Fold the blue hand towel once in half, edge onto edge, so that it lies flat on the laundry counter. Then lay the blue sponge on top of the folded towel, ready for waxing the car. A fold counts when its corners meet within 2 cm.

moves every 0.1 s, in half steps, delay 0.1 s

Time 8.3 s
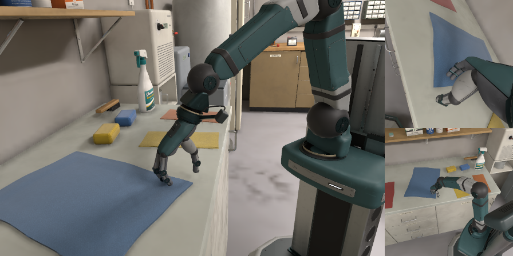C522 R493589396518598507408519466058t515510624i521583625m504583625e583491434

R525504551501510498500
R523504555501512498500m500500501
R522504557501512498500
R519506555502512496500
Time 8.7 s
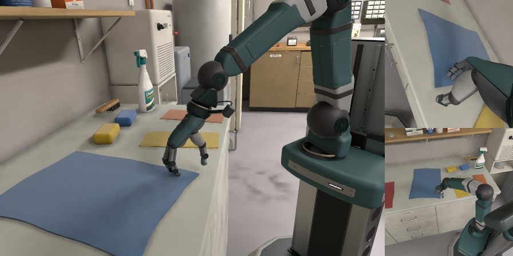C522 R498589407518598505405519473059t515510624i521584625m504585625e591490437

R516506551502512496500
R513506548501510498500i500500501m499499500
R511504540501508498500
R506504523502506496500
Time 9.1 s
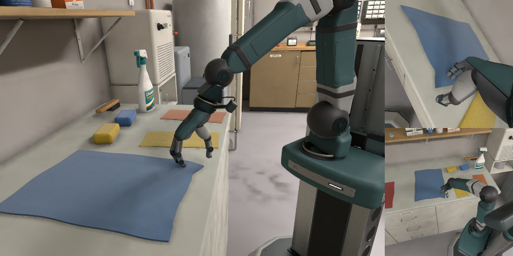C522 R501589416518598504404518481058t515510624i521583626m504584625e595489439

hold
R501506507i500500499
R502506505
Ri500501499
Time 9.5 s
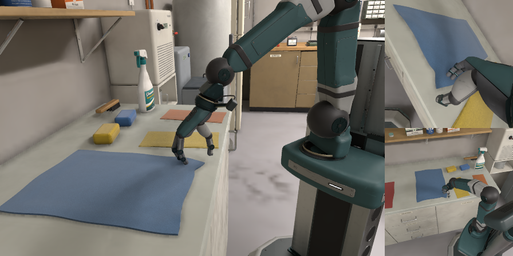C522 R502589418519598503403519482058t515510624i521582625m504584625e595489439

R501500503m500499501
R501480503
R496456503
R475446505500502500500
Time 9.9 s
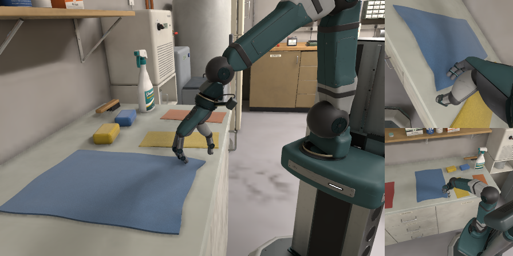C522 R502586418519598504404520482058t515510624i521583625m504583626e597489440

R448452509499506502500m500500499
R423472514500508504500
R410490516499506506500
R405498518499506506500m500501500
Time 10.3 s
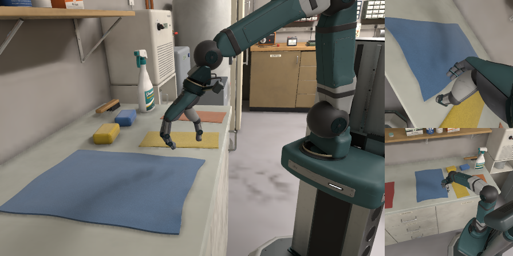C522 R489577421517598502402517486058t515510624i521583625m504583625e587490438

R405500518499506506500
R405500518500506509500
R406500516500506509500
R406500516500506509500
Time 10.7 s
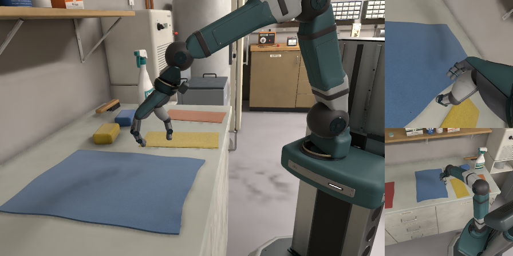C522 R468577424513599501401513491058t515510624i521583625m504583625e571495438

R405500518500504509500
R405500518500504509500
R405500518500504509500
R407500519500504509500
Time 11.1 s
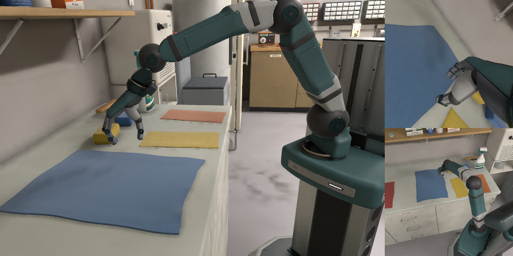C522 R446577428508600500401508494058t515510624i521583625m504583625e555503438

R408500517500504509500
R411502515
R418502514501502507500
R430500513500502509500
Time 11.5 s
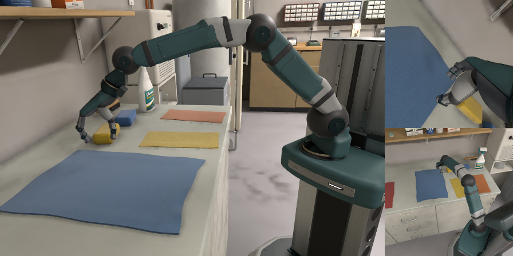C522 R429577431505600500400505496058t515510624i521583625m504583625e543512438

R441498510499502506500
R455500508500502504500
R468502506
R483498502
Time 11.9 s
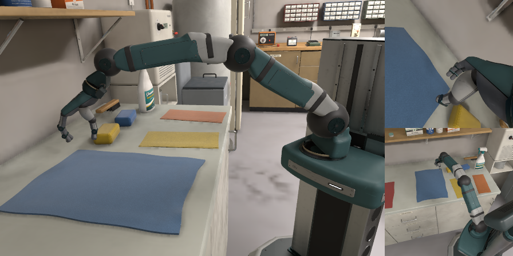C522 R415577433501600500400501498058t515510624i521583625m504583625e531526439

hold
hold
hold
R513520500
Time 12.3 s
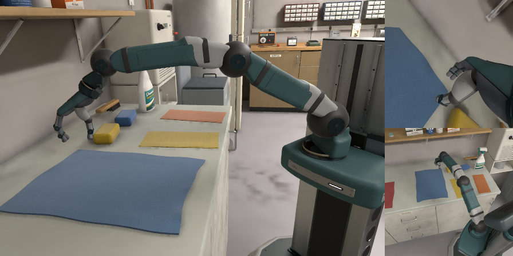C522 R413577433500600500400500498058t515510624i521583625m504583625e530527439

R525542500
R526548498
R521548499
R511542501
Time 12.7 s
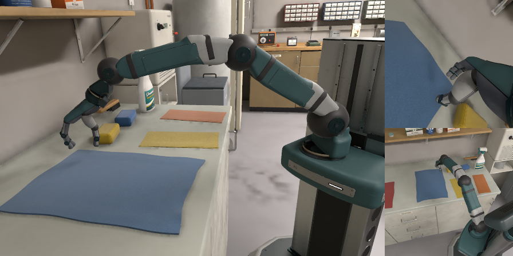C522 R417584433500600500400500498058t515510624i521583625m504583625e534522439

R504532500
R500518500
Ri500500501
hold
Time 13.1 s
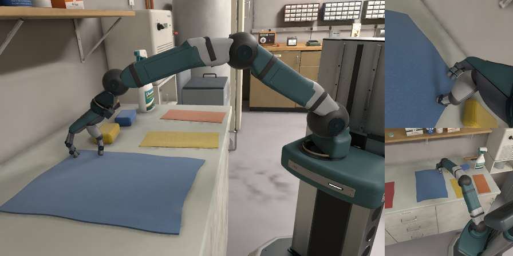C522 R419591433500600500400500498058t515510624i521583625m504583625e534521439

hold
Rt500505500i500495500m500495500
hold
Rt500505500m500495500
Rt500505500i500495500m500495500
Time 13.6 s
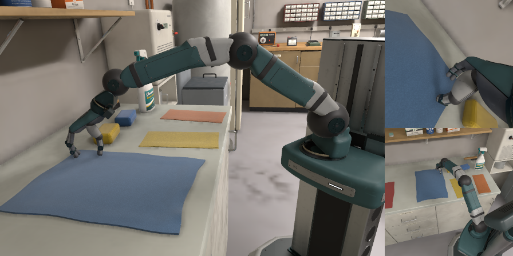C522 R419590433500600500400500498053t515512624i521580626m504580625e534521439

Ri500495500m500495500
Rt500504500i500495500m500495500
Rt500504500i500495500m500495500
Rt500504500i500494500m500495500
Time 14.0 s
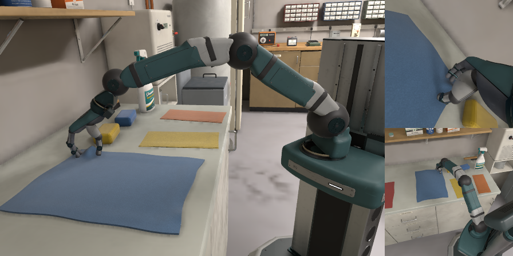C522 R419590433500600500400500498044t515516624i521575626m504574625e534521439

Rt500505500i500494500m500495500
Rt500505500i500494500m500495500
Rt500505500i500494500m500495500
Rt500505500i500494500m500495500
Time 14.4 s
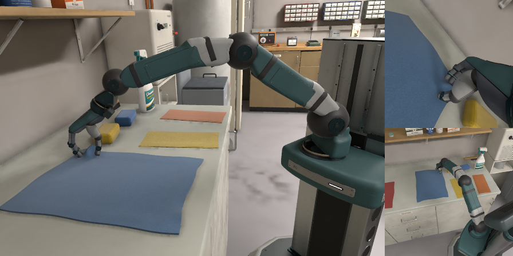C522 R419590433500600500400500498033t515520625i521569626m504568625e534521439

Rt500505500i500494500m500495500
Rt500506500i500493500m500495500
Rt500506500i500493500m500495500
Rt500507500i500493500m500495500
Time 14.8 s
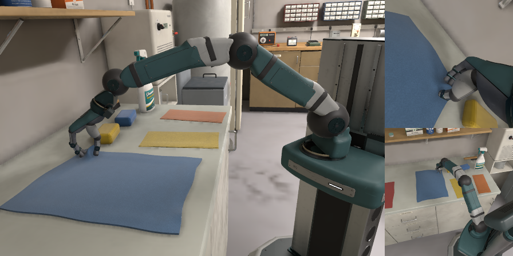C522 R419590433500600500400500498024t515524625i521564626m504563625e534521439

Rt500507499i500492499m500495500
Rt500507499i500492499m500495500
Rt499507499i500492499m500495500
Rt499502500i500498499m500494500
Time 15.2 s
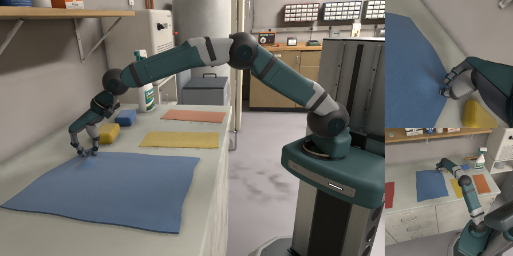C522 R419590433500600500400500498012t516529625i521556626m504556626e534521439

Rm500494500
Rm500494499
Rt500505499i500498499m500498499
Rt501511497i500494498m500497498
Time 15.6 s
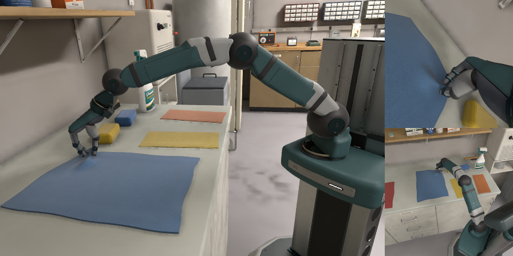C522 R419590433500600500400500498009t515529625i521556626m504551626e534522439

Rt501516495i499490497m500496497
Rt502519494i499488496m501494497
hold
hold
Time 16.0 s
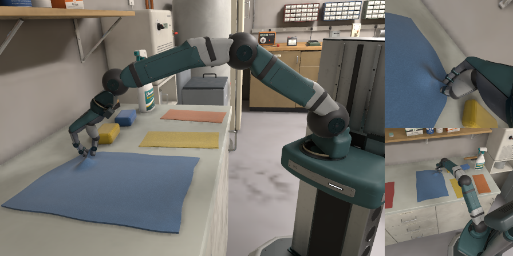C522 R419590433500600500400500498003t516533624i521552625m504551625e534522439

hold
hold
R513488493499500502500
R526466489500498504500
R537442485501498507500t500516495
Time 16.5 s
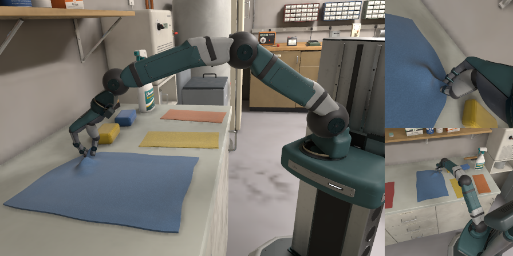C522 R420589432499600500400499498003t517534624i521552625m505551625e538517439

R543430482500498509500
R553430480499496511500
R563438479499496511500t500516495i499490496
R571450476499496511500
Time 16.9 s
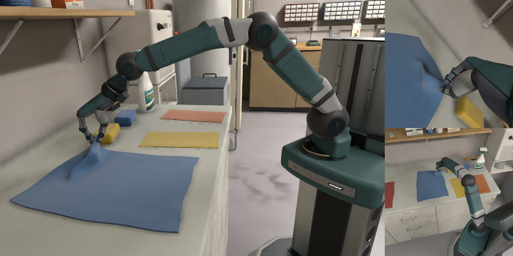C522 R431574429491600500401491495003t517534624i521553625m505551625e553504438

R580462476500494513500
R586474477500494513500t500516495
R590486479498496512500m500494497
R589502481498496512500
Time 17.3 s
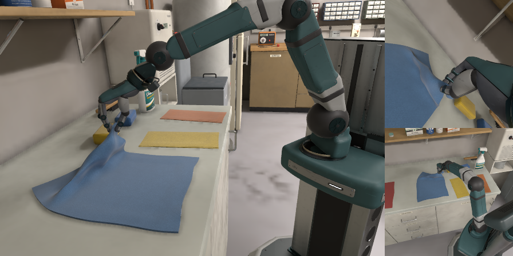C522 R448566424480598499402480492003t517535624i521553625m505551626e573494438

R589514485500496513500
R586530491498496512500m500493497
R579544496498498512500
R567552501499498511500
